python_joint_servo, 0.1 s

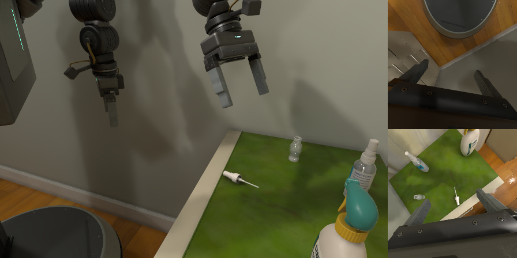R joints 132 12 -139 105 -72 17 57, 549 -298 814, 16 -46 -87, -95 -33 0, 110. L joints 126 -12 -125 131 -36 4 -137, 316 22 685, 0 0 -100, 0 100 0, 110. Torso joints 467. Camera 263 -685 964, 37 82 -44, 91 -41 1
right.servo_j([2.297, 0.211, -2.420, 1.835, -1.264, 0.290, 0.995])
right.gripper.move(0.110)
left.servo_j([2.207, -0.209, -2.174, 2.286, -0.636, 0.073, -2.384])
left.gripper.move(0.110)
torso.move(0.467)

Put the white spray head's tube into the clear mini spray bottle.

right.servo_j([2.301, 0.212, -2.419, 1.833, -1.265, 0.294, 0.992])
left.servo_j([2.213, -0.206, -2.171, 2.287, -0.635, 0.079, -2.384])
torso.move(0.443)
